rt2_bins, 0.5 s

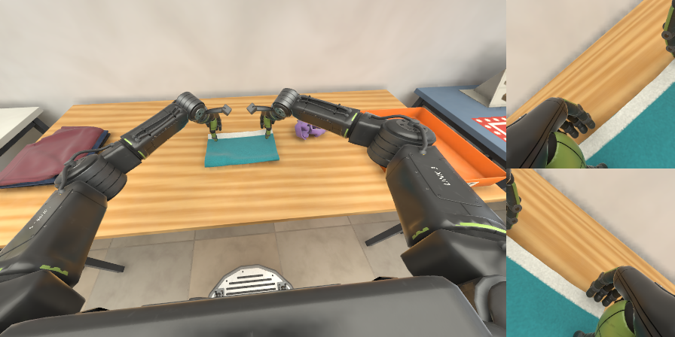R 662 -109 58, 2 7 -100, 99 10 3, 50, tips 15 16 125, 21 80 125, 4 82 125, -12 81 122, -27 83 109. L 670 96 54, 1 -6 -100, -99 14 -2, 51, tips 15 -15 124, 21 -80 126, 4 -81 125, -13 -81 122, -28 -83 109. Base. Head -5 52. Camera 100 -7 527, 61 -5 -79, -9 -100 0

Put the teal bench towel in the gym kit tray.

0 127 128 124 128 128 128 117 128 128 128 128 129 128 128 127 128 128 128 128 128 128 128 125 128 123 128 128 128 117 128 128 128 128 128 128 128 128 128 128 128 128 128 128 128 128 128 128 128 128
